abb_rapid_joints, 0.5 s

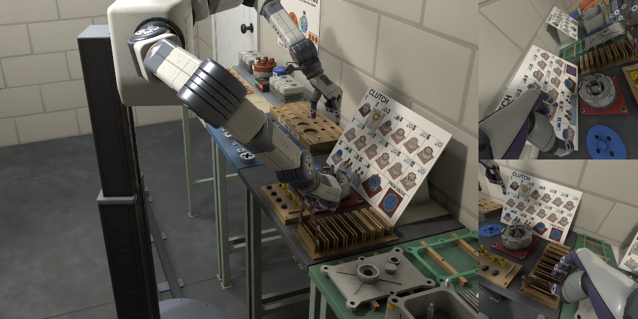R joints 101 65 -147 110 50 -2 62, 453 -258 1010, -13 36 -92, 94 34 0, 10, tips 14 34 124, 23 59 125, 7 59 125, -10 40 66, -22 39 59. L joints 97 50 -125 109 59 -27 38, 531 173 1062, 0 0 -100, -76 64 0, 50, tips 15 -2 125, 15 -92 126, 7 -43 74, -10 -41 66, -22 -39 59. Torso joints 902. Base. Camera 291 -1412 1746, -2 89 -46, 100 1 -2
T_ROB_R: MoveAbsJ [101.2,65.2,-147.1,109.9,49.6,-2.1,62.1], vmax, fine, tool0;
T_ROB_R: g_MoveTo 9.7;
T_ROB_R: Set_thumb [14.5,34.3,124.3];
T_ROB_R: Set_index [23.2,59.2,125.1];
T_ROB_R: Set_middle [6.6,58.9,124.9];
T_ROB_R: Set_ring [-9.9,40.0,65.9];
T_ROB_R: Set_little [-21.6,39.4,59.2];
T_ROB_L: MoveAbsJ [96.8,50.5,-125.3,108.8,58.8,-26.8,37.7], vmax, fine, tool0;
T_ROB_L: g_MoveTo 50.2;
T_ROB_L: Set_thumb [15.3,-2.3,124.7];
T_ROB_L: Set_index [15.0,-91.6,125.6];
T_ROB_L: Set_middle [6.6,-43.4,73.7];
T_ROB_L: Set_ring [-10.1,-40.6,66.2];
T_ROB_L: Set_little [-21.6,-38.8,59.5];
Set_torso [901.7];
Set_base [0.0,0.0,0.0];

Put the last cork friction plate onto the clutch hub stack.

T_ROB_R: MoveAbsJ [99.5,65.1,-146.1,109.2,49.2,-2.0,62.1], vmax, fine, tool0;
T_ROB_R: g_MoveTo 9.6;
T_ROB_R: Set_thumb [14.5,35.0,124.4];
T_ROB_R: Set_index [23.2,58.5,125.2];
T_ROB_R: Set_ring [-9.9,40.0,66.0];
T_ROB_R: Set_little [-20.9,39.5,59.4];
T_ROB_L: g_MoveTo 50.6;
T_ROB_L: Set_thumb [14.8,-1.7,124.7];
T_ROB_L: Set_index [15.3,-92.2,125.6];
T_ROB_L: Set_middle [6.6,-43.7,73.1];
T_ROB_L: Set_ring [-10.2,-40.7,65.9];
T_ROB_L: Set_little [-21.3,-38.7,59.5];
